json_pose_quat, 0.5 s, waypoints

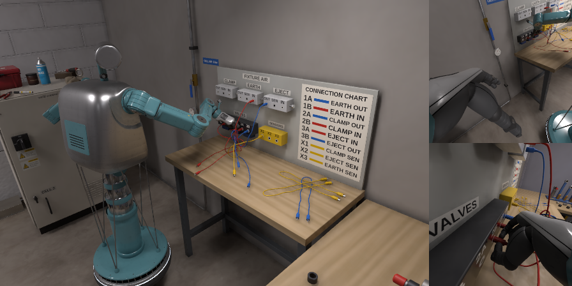R 602 -412 122, 52 -15 -84, -26 -97 2, 5, tips 17 32 106, 18 59 109, 7 45 63. L 307 350 230, -17 -38 -91, -91 42 0, 96, tips 15 12 123, 21 -106 124, 4 -106 125. Base. Camera -813 -1308 790, 73 55 -41, 58 -81 -6
{"right": {"position": [0.602, -0.412, 0.122], "rotation": [0.046, 0.952, -0.121, 0.279], "gripper": 0.005, "thumb": [0.017, 0.032, 0.106], "index": [0.018, 0.059, 0.109], "middle": [0.007, 0.045, 0.063]}, "left": {"position": [0.307, 0.350, 0.230], "rotation": [0.182, 0.526, -0.822, 0.117], "gripper": 0.096, "thumb": [0.015, 0.012, 0.123], "index": [0.021, -0.106, 0.124], "middle": [0.004, -0.106, 0.125]}, "base": [0.000, 0.000, 0.000]}

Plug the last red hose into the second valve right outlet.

{"right": {"position": [0.602, -0.413, 0.122], "gripper": 0.009, "thumb": [0.017, 0.030, 0.107], "index": [0.018, 0.063, 0.109], "middle": [0.007, 0.044, 0.074]}, "left": {"gripper": 0.091, "index": [0.018, -0.106, 0.124], "middle": [0.004, -0.073, 0.119]}}
